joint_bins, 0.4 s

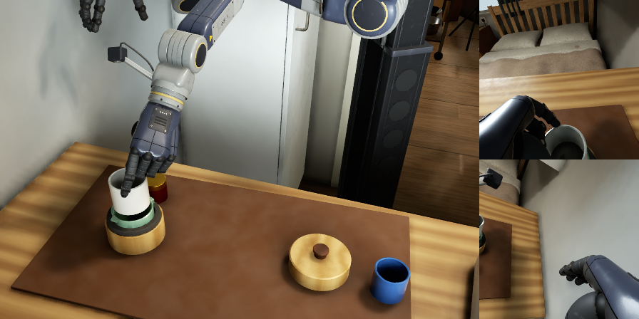R joints 4 77 -37 83 43 -101 24, 555 9 309, 2 7 -100, 90 44 5, 96, tips 15 -12 123, 21 106 124, 4 106 125, -13 107 122, -28 104 102. L joints -41 94 101 94 -90 -34 33, 587 332 150, 43 -8 -90, -20 -98 -1, 40, tips 15 -10 125, 15 -85 125, 6 -45 63, -10 -42 56, -22 -42 51. Torso joints 585. Camera 583 1025 676, -22 -78 -59, -96 27 0

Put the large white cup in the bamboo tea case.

128 128 128 128 128 128 128 255 128 128 128 128 128 128 128 128 128 128 128 128 128 128 128 129 125 130 127 131 130 128 66 128 128 128 128 128 128 128 128 128 128 128 128 128 128 128 128
